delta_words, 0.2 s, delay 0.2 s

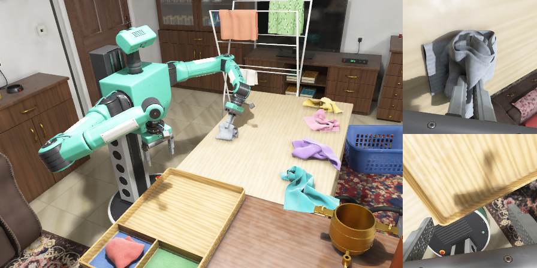R -208 693 1025, 0 100 0, -74 0 -67, 100. L 88 836 1498, -39 83 -39, -59 -55 -58, 9. Base. Camera 1668, -3 51 86, 100 7 0

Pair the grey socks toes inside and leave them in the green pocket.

R right 0 L right 8 down 16 away 11 tipnear 3 cw 2 tipleft 3 close 4 B500500500
